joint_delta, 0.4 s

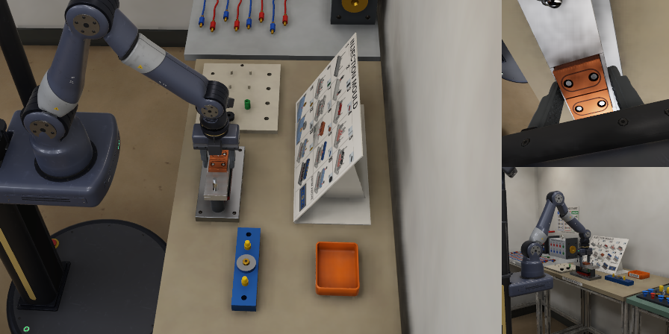R joints 3 33 98 0 49 86, 468 -18 90, 0 0 -100, 100 2 0, 56. Torso joints 538. Base. Camera 698 -1220 1523, -8 64 -77, 100 8 -4

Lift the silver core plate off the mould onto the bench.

R500476491500533500489 B500500500
